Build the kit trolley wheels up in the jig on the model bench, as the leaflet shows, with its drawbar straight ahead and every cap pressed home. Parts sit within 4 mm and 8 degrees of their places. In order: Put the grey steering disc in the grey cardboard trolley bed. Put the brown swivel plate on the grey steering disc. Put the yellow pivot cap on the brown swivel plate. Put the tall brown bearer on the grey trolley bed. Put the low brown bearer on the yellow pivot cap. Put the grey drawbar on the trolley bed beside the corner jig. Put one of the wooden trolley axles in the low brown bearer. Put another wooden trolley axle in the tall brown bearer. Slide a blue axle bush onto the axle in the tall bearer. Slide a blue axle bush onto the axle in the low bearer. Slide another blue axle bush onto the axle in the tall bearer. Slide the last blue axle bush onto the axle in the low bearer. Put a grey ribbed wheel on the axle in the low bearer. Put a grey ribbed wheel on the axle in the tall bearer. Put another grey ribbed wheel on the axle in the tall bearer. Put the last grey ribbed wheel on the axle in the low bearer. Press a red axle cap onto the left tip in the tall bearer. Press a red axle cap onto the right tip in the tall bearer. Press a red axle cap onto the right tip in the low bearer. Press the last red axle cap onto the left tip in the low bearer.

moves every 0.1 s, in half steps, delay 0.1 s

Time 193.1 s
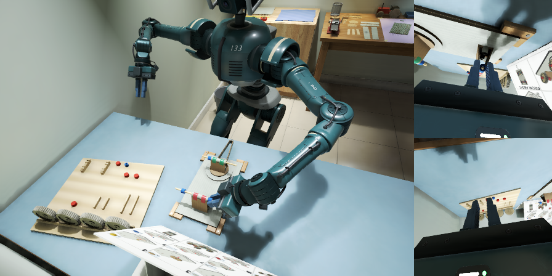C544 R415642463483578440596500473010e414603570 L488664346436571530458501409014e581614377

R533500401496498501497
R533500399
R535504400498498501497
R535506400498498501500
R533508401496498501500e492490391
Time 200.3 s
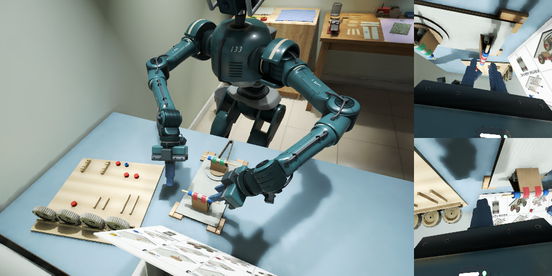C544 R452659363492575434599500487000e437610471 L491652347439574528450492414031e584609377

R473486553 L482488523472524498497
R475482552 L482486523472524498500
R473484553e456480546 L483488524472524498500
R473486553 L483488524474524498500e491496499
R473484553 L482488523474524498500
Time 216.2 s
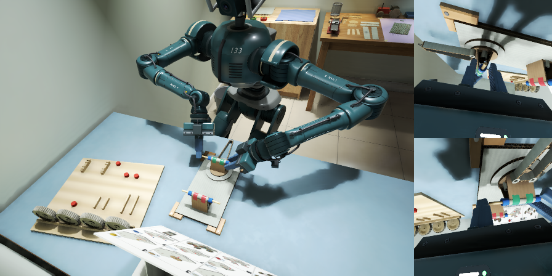C544 R476662392491575435599500487000e427610480 L505663383436570530458500409026e610611390

R476462504504490501514e485466518 L505484496
R478466497509482503509 L507482496
R485474492514476504510 L509480495
R490478489516474503500 L510480497
R489476487516472503510 L510478497
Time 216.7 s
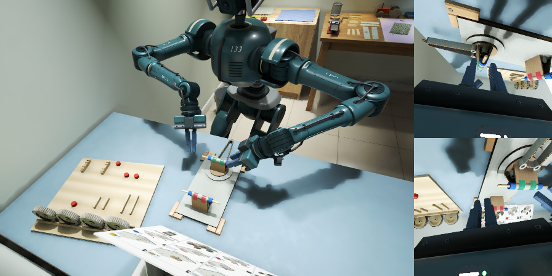C544 R471654392498580440600503501012e425602483 L507659382436570530458500409026e612610392

R489476487516472503500 L510478499
R488478489516472505506 L510478497500500500503
R488478489516472505500 L510480499
R490476489514470504505 L510480499500500500494
R488478489514472504500 L510480499
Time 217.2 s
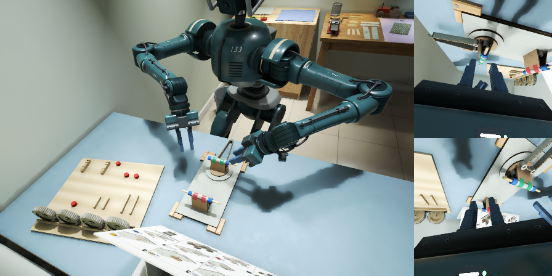C544 R468648388509588454596504527028e428600480 L509653381436571530458500409029e614609394

R488478489516472505505 L510480497500500500494e509506508
R488478489516472505500 L512480498
R489478491516472503504 L510478499
R489478491513474502500 L508480499
R489484493511478503500 L508484499
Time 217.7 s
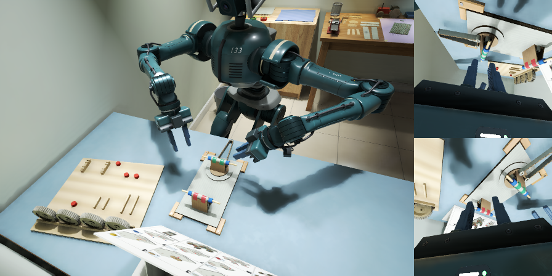C544 R465642386516594470586502551038e436599473 L512648381436571530458500409022e616610395

R494488494508484504500 L506488498
R495492497505490503500 L504492499500500500503
R496496499
R497498499500500500505 L500500500500500500496
L500500500
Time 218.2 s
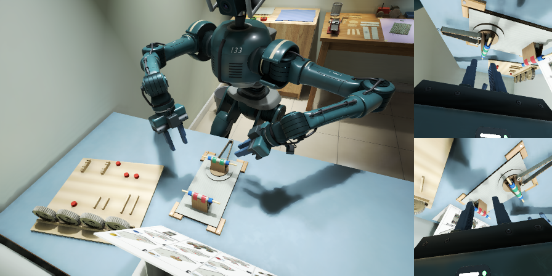C544 R464639385518596477580500560039e440598471 L513645381436571530458500409025e617610396

R502500499500500500497
hold
hold
hold
R498500501
R496500501
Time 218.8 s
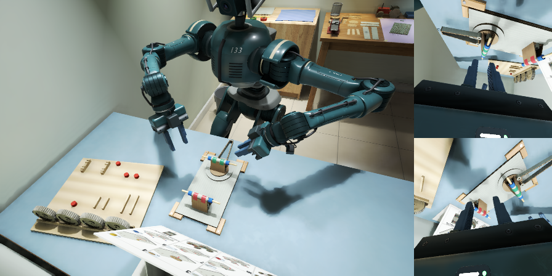C544 R464639385518596477580500560040e440598471 L513645381436571530458500409021e617610396

B500500501
R498500501 B500500502
R496500501501502502500 B500499503
R494500502 B500499503
R492500502500502500500 B500499504
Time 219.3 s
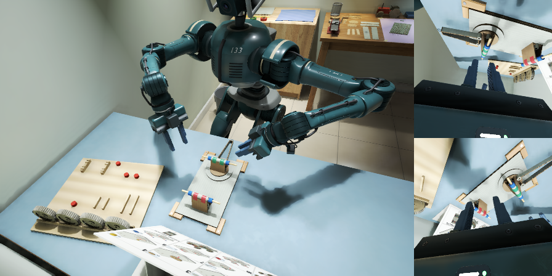C544 R464639385517596477580500560040e439598470 L514645381435571529459500409021e617610397

R492500502 B499500505
R495500504500502500500 B499500505
R493500504 B500499505
R489500504500504500500 B500499506
R487502504 B500499507
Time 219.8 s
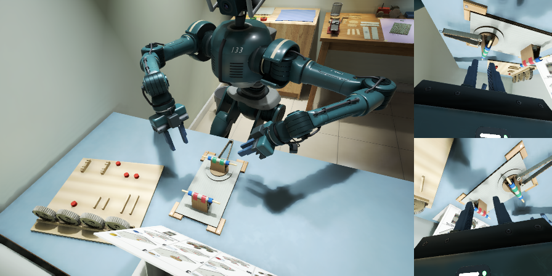C544 R464639385517596477580500560040e438598470 L516645381435571528461500408021e619610399

R489500506500504500500e490492509 B499499508
R489500506 B499498509
R485498507500504500500 B499498509
R485500507 B500499509
R485500507500504500500 B500499510
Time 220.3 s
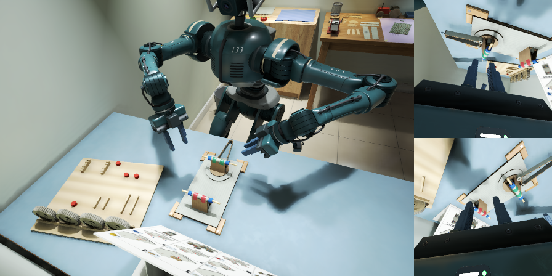C544 R463639385517596477580500560040e436597470 L519645381434571526463500407021e622610402

R485502507500504500500 B499498511
R482500508500506500500 B499498511
R482500508 B499498511
R482500508500504500500 B499498512
R480500509500506500500 B499498513
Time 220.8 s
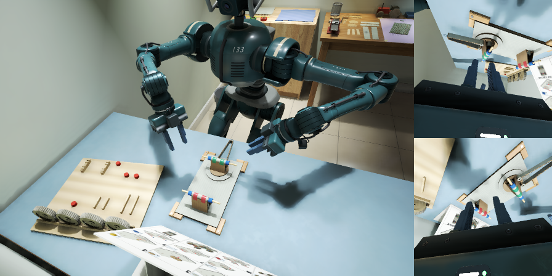C544 R463639385517596477580500560040e434597470 L524645382433571523467500406021e626610407

R480498509500506500500 B499498514
R480500509500506500500 B500498514
R478502509500506500500 B499498515
R476500510500506500500 B499498515
R476500512500506500500 B499497516
